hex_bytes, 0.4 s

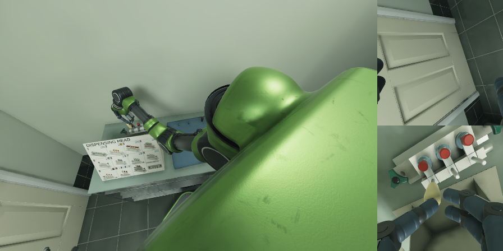R -400 668 501, 4 100 -5, 98 -5 -17, 6, tips 0 -11 145, 12 12 147, -12 12 147. L -572 809 -160, -65 71 28, 65 71 -27, 126, tips 0 75 145, 12 -74 147, -12 -74 147. Base. Head -52 55. Camera 919, 0 82 58, 100 0 0

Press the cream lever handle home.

80881A788800800800D2B8007D8805800800800800800800800800800800800800000800800800800800800800800800800800800800800
